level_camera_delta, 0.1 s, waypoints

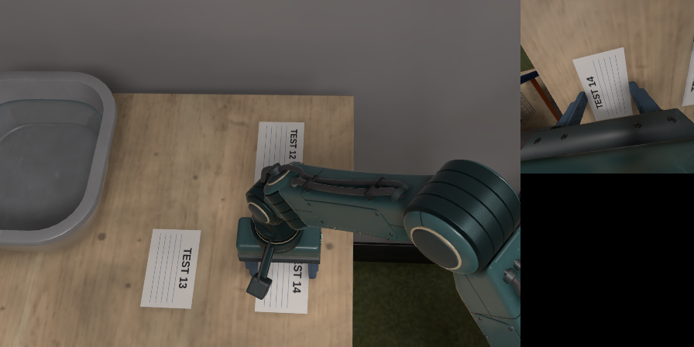R -42 964 411, 0 100 0, -100 0 7, 75. Camera 977, -7 86 51, 100 8 0

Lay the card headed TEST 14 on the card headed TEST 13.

R500500500500499499497
